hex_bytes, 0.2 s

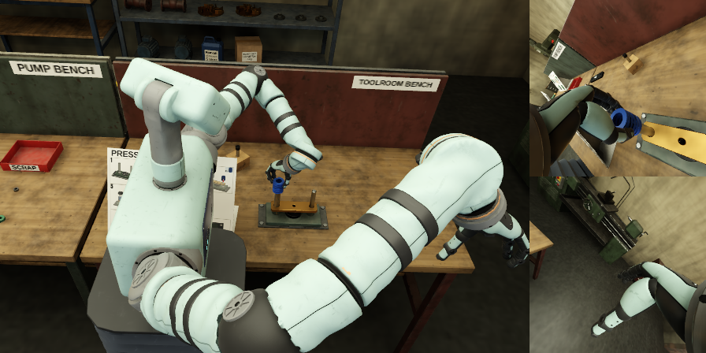R 333 468 361, 0 100 0, 100 0 0, 81, tips 13 -10 103, 18 89 104, 3 90 105. L 89 914 990, -1 100 0, 76 0 -64, 32, tips 13 -17 104, 18 -60 105, 3 -61 105. Base. Camera 1083, 3 67 74, 100 -4 0

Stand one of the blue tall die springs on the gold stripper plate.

800800800800800800000800800800800800800800800800803808835800800800CB8800800800800800800800800800800800800
